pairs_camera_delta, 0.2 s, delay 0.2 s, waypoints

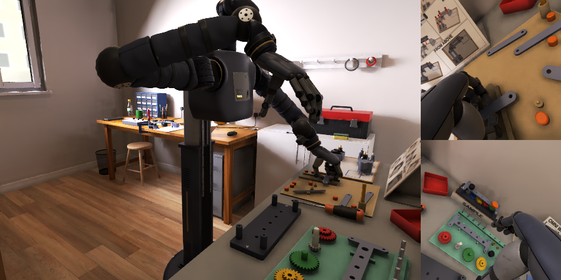R 171 -57 576, 0 97 23, 81 13 -57, 96, tips 15 -12 123, 21 106 124, 4 106 125, -13 107 122, -28 104 102. L 448 158 1003, 3 98 21, -85 -8 51, 7, tips 18 -30 107, 18 -61 108, 7 -44 74, -10 -40 66, -22 -39 59. Base. Camera 388, 0 -97 -22

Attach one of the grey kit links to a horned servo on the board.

R: position x=-1 y=+0 z=+0 rotation rx=-0.1 ry=+0.0 rz=+0.0 thumb thumb_x=+0 thumb_y=+0 thumb_z=+0 | L: position x=+0 y=+1 z=+1 rotation rx=+0.2 ry=-0.2 rz=-0.1 grip=-7 thumb thumb_x=+1 thumb_y=-4 thumb_z=-3 index index_x=+1 index_y=+5 index_z=-3 middle middle_x=+0 middle_y=+0 middle_z=-5 ring ring_x=+0 ring_y=+0 ring_z=-5 little little_x=+1 little_y=-1 little_z=-3 | base forward=+0 left=+0 turn_left=+0.1
